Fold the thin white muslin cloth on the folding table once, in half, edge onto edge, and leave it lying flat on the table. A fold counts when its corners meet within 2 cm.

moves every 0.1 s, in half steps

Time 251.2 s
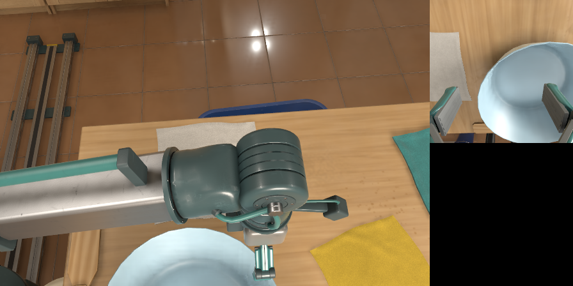C559 R510648298500600500508500400096e486597297

hold
R491500513500494500500
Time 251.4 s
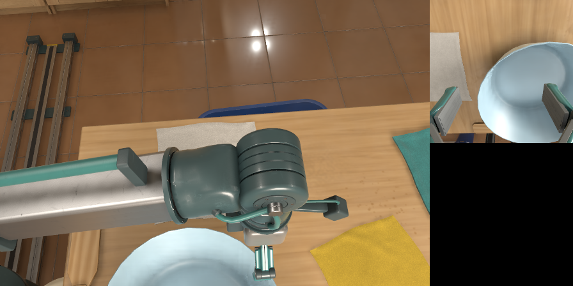C559 R510648298500600500508500400096e486597297

R479500532500484500500
R463500558500476500500
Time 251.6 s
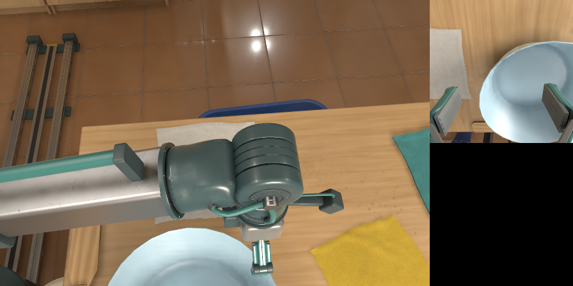C559 R508648301500600500513500401096e484597298

R450500579500470500489
R438502598500470500500
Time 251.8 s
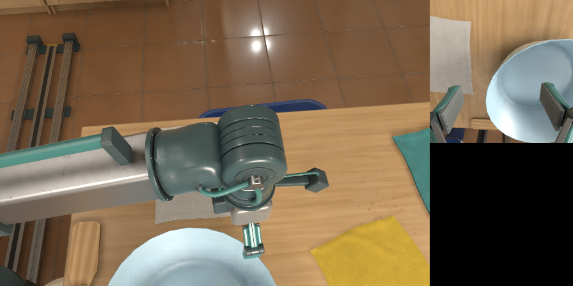C559 R504648307500600500521500402086e481597303

R427504612500468500482
R422508621500470500500
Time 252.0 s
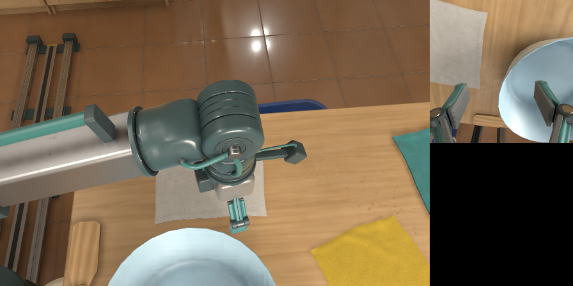C559 R498648316500600500530500404075e475597311

R419512624500468500482
R421520625500470500500
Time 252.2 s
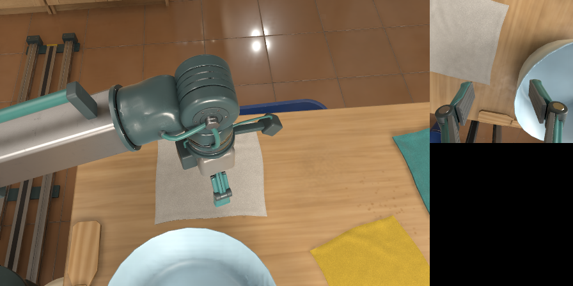C559 R491649326500600500538499407063e469598320

R422526624501468501482
R424534622501470501500
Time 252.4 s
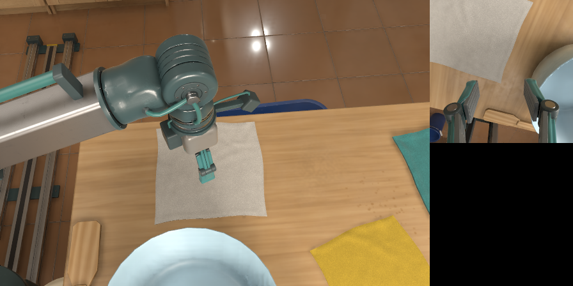C559 R485652336500600500546500411051e462600328

R423540620501468501483
R423548620500470500500
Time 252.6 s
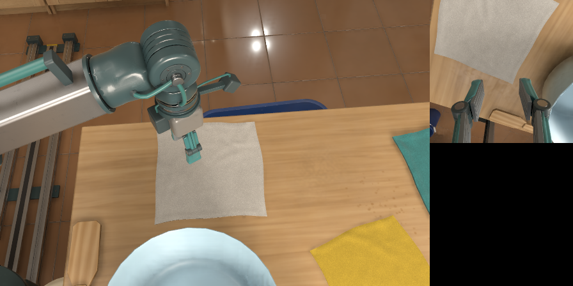C559 R478655346500600500554500416040e456602337

R423554617500468500483
R426560614500470500500
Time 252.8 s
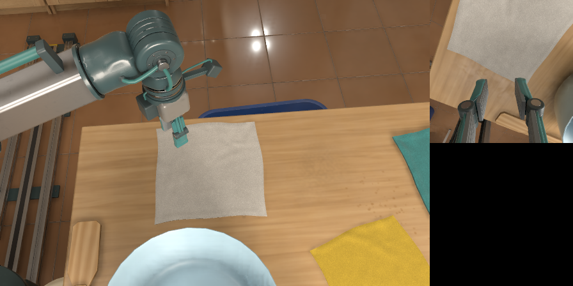C559 R473658353500600500559499419034e450606345

R430566609501468501500
R435568601501470501500
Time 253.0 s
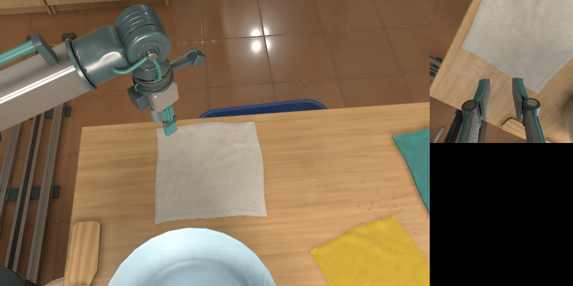C559 R466665364500600500568500426028e445611353

R442564590501468501500
R453556576500476500500
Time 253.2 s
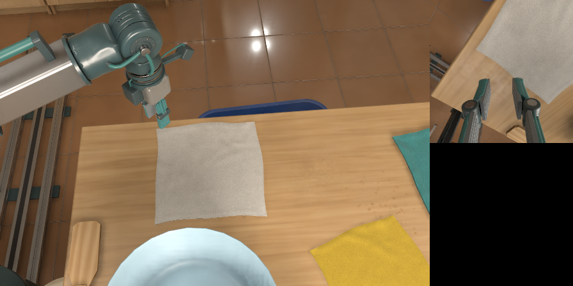C559 R461670372500600500574500433028e440616359

R462544560500484500500
R474530541
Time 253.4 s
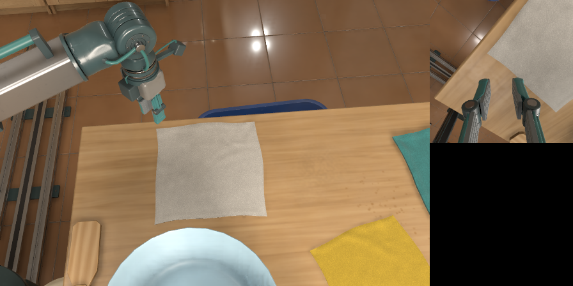C559 R458674376500600499577500436028e437619364

R484516523
hold
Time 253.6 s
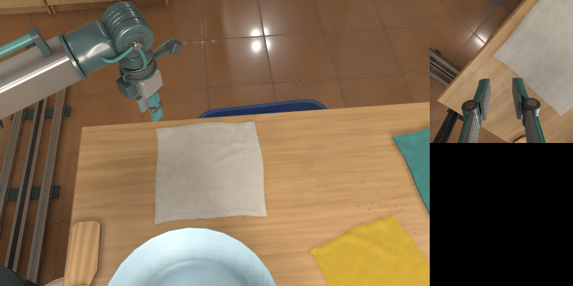C559 R457675378500600499577500436028e435621366

hold
hold
R500504500
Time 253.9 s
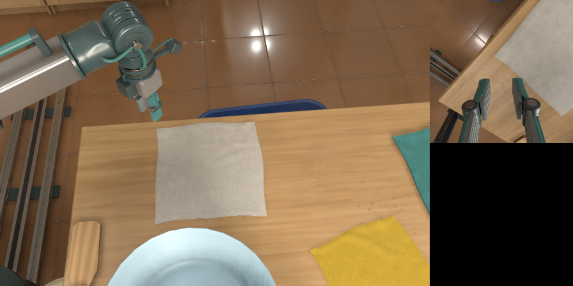C559 R457675378500600500577500436028e435621366

R499522504500500497500
R499542510498500496500
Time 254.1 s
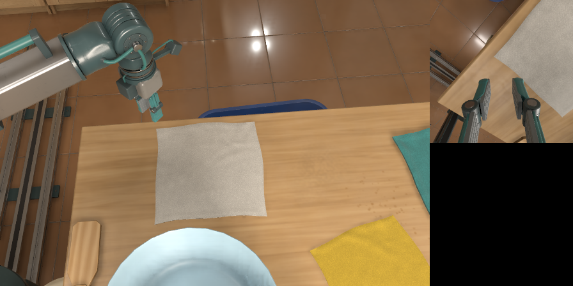C559 R457677379500600500577499436028e435622367

R496558516
R496564516
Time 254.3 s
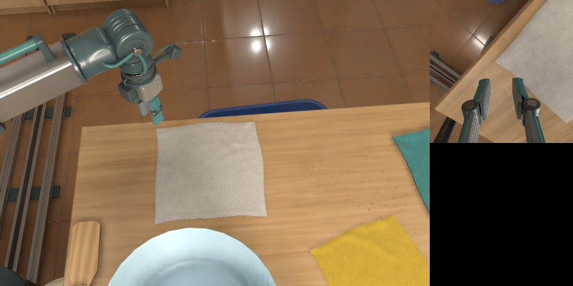C559 R456682380501600499577498436028e434626368

R495564514
R496566513
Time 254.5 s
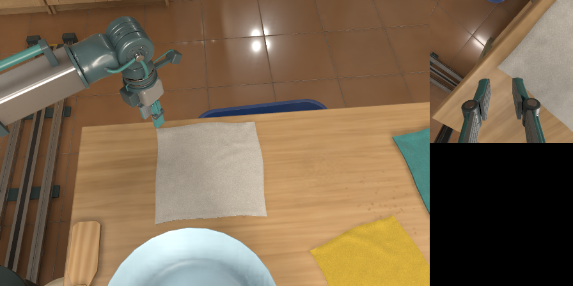C559 R456687381502600499577498436028e434630369

R496566510
R499564507
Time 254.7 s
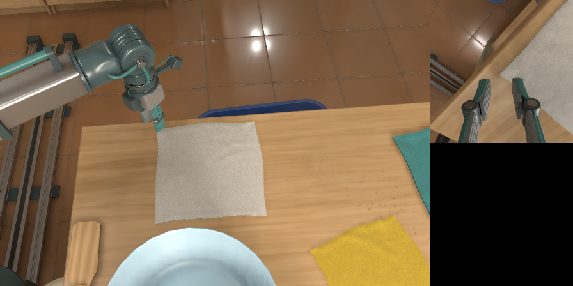C559 R456693382502600499577498436028e433635370

R499554504
R500540503
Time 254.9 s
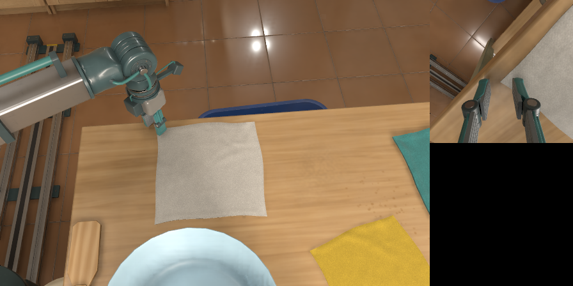C559 R456697382502600499577498436028e433639370

R499524501
hold
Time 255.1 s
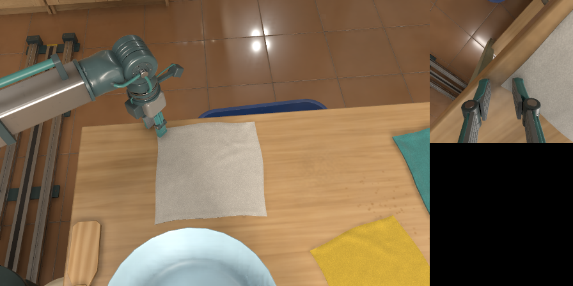C559 R455698382502600499577498436028e433641370

hold
hold
R503506497500500500496
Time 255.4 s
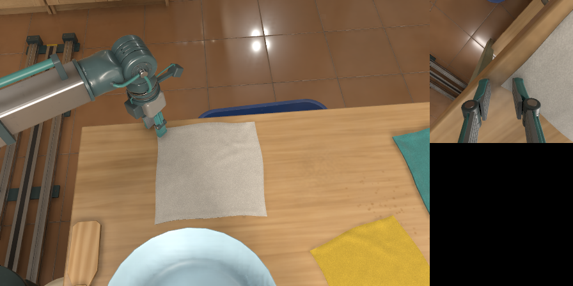C559 R455698382502600499577497436028e433641370

R507506495500500500490
R508506494
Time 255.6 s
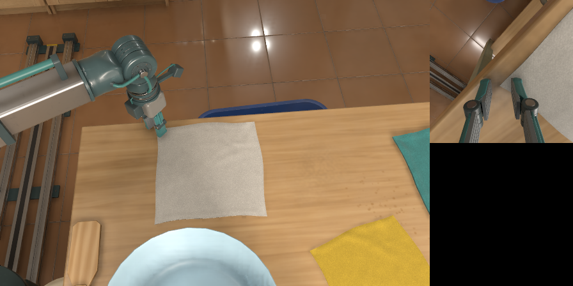C559 R456698382503600498577497436020e433641370

R508506494500500503491
R507506495
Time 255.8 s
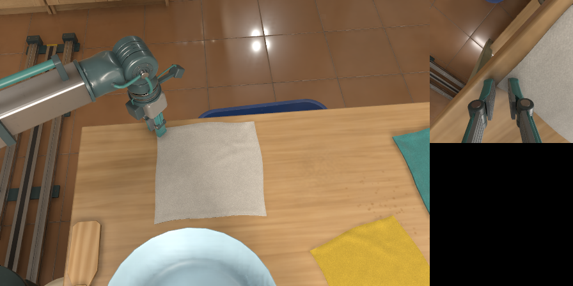C559 R457698381503600498577497436013e434641370

R507506495501500501493
R507506495501500501496
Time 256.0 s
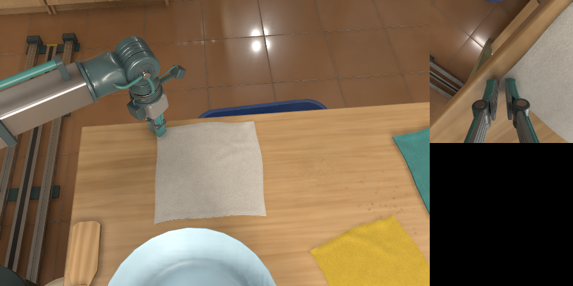C559 R457698381502600498577497436006e434641370

hold
R506506497500500500495
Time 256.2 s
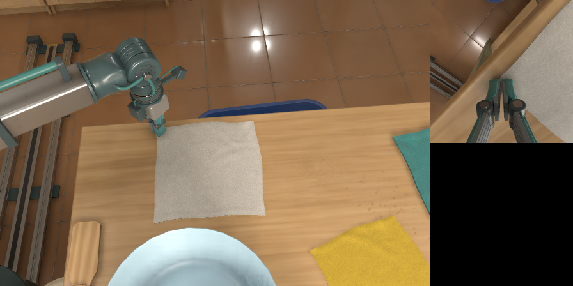C559 R457699381502600499577498436003e435641369

R507506495500500500500
hold
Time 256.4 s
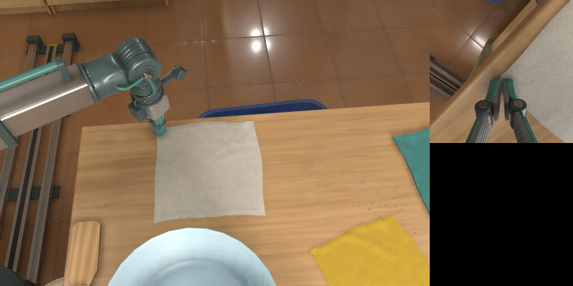C559 R458699381502600499577498436004e435641369

hold
R503502497
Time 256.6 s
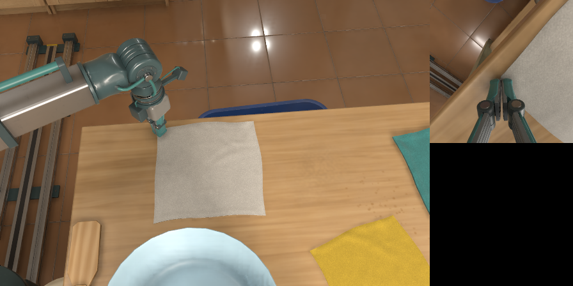C559 R458699380502600499577498436000e435641369

R503498497500498500500
R512484492500486503500
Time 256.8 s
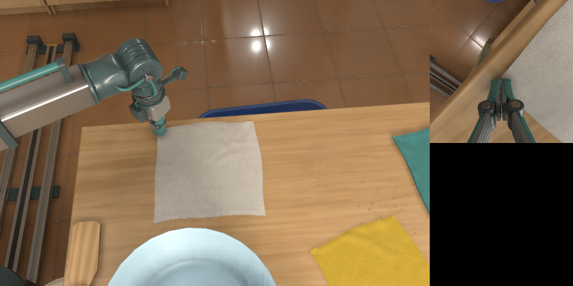C559 R458699380502600499577498436000e436641369

R525466488502472504500
R544448481502460504500
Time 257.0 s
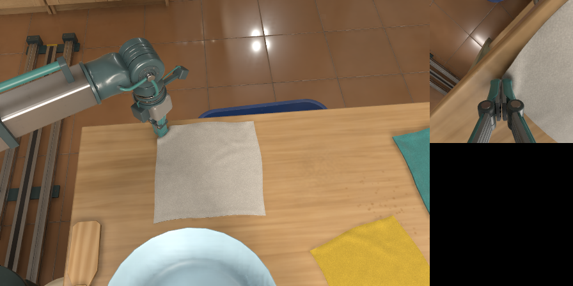C559 R460697379501600499581499441000e437640368

R560440473503454503500
R571442467501454501500
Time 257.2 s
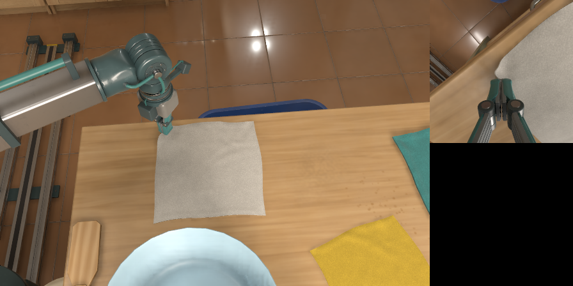C559 R464692378500600500587500451000e442635366

R572446466500456500500
R553462475500468500500
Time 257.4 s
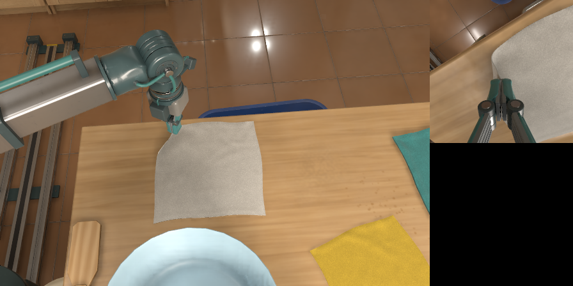C559 R469688376500600500592500460000e448631364

hold
hold
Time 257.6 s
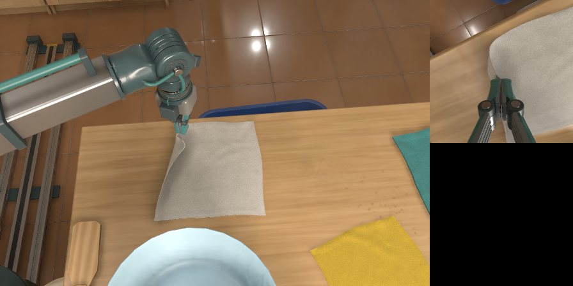C559 R474685373500600500595500470000e451629362

hold
hold
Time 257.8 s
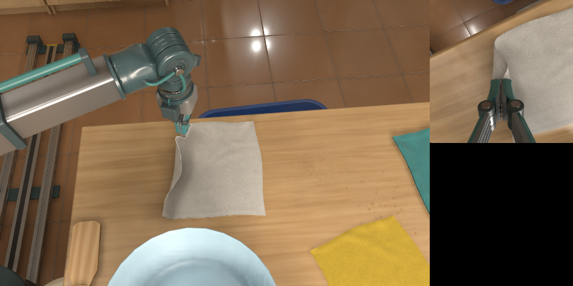C559 R474685373500600500596500471000e451629362

hold
R500500500
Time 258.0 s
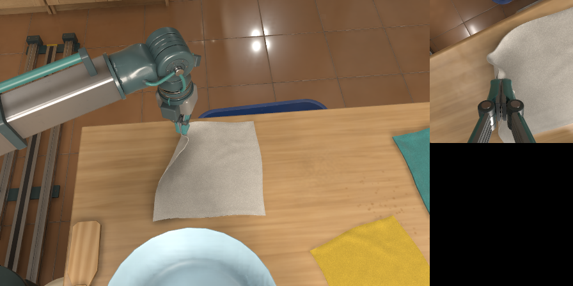C559 R474685373500600500596500471000e451629362

hold
hold
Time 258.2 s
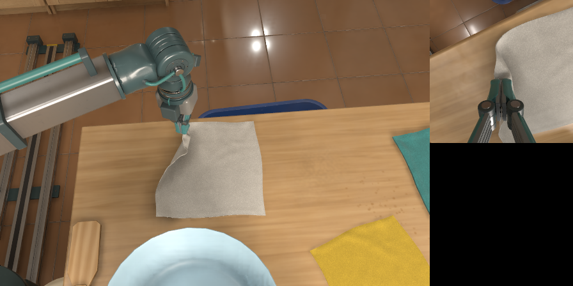C559 R474685373500600500596500470000e451629362

hold
hold
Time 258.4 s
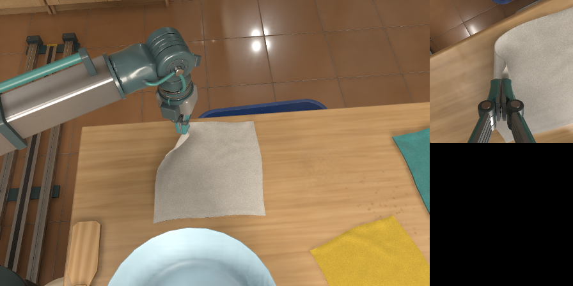C559 R474685373500600500596500470000e451629362

hold
hold
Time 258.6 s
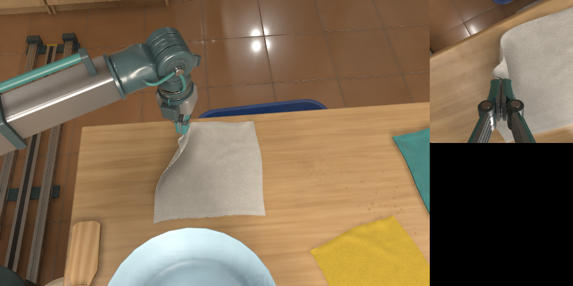C559 R474685373500600500596500470000e451629362

hold
hold
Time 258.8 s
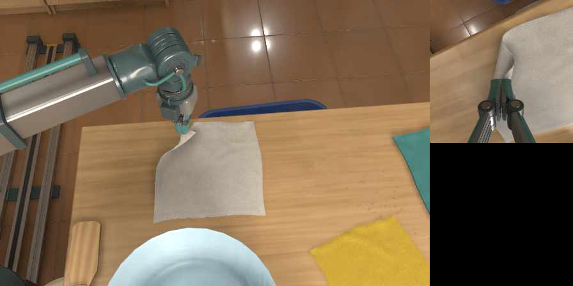C559 R474685373500600500596500470000e451629362

hold
hold
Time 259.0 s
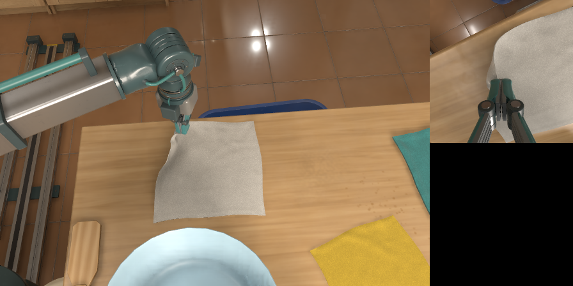C559 R474685373500600500596500470000e451629362

R525504488500486500500
R551508476500470500500
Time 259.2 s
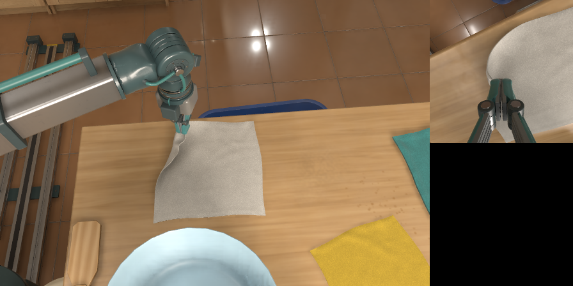C559 R474685373500600500596500472000e452629362

R573510464500458500500
R582510461500454500500
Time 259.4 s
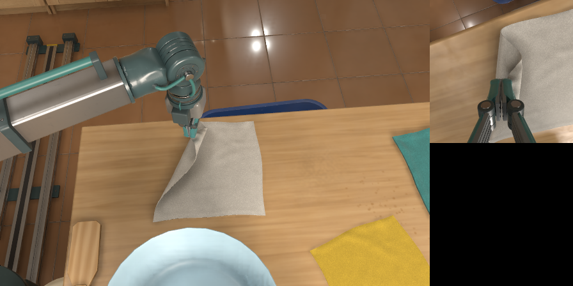C559 R480686370500600500598500482000e457630360

R580510462500454500500
R582510466500454500500
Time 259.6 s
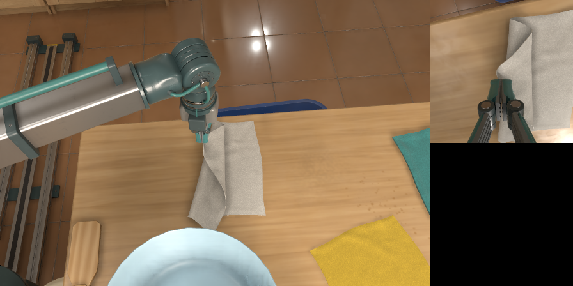C559 R487686367500600500600500496000e464630358

R584514476500454500500
R586514489500454500500
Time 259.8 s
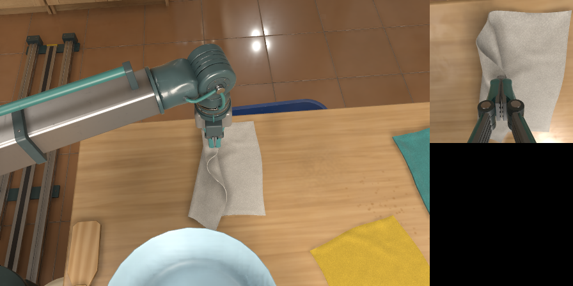C559 R493687365500600500600500509000e470631356

R581516509499454499500
R575516530499454499500
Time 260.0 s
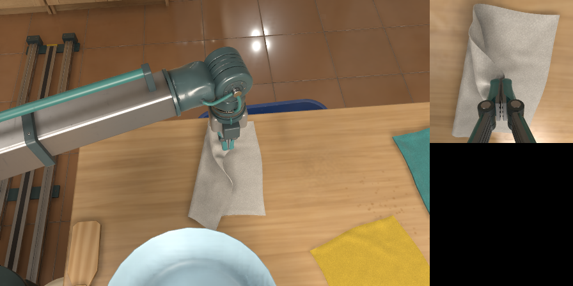C559 R500688365499600500598500522000e477632356

R566518552500454500500
R558518564500454500500
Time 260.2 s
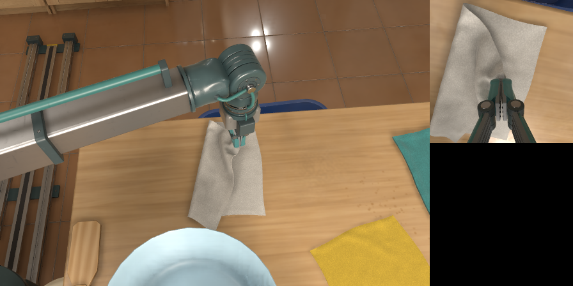C559 R506690369500600500594500534000e483633360

R547518573500454500500
R537518575501454499500
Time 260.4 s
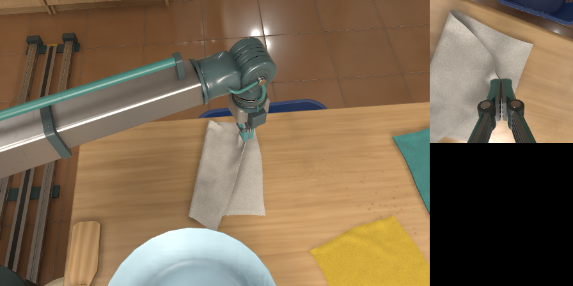C559 R510691374499600500589501546000e487635365

R525520571501454499500
R517524564501454499500
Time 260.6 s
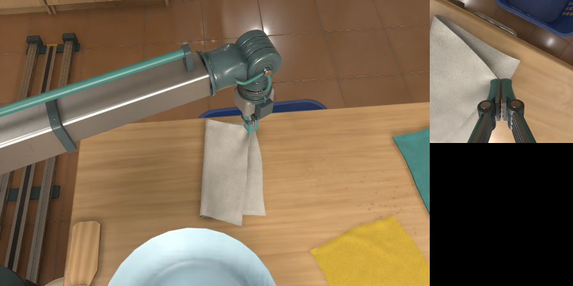C559 R513693380500600500582500557000e490636371

R509528552500456500500
R506526538500458500500
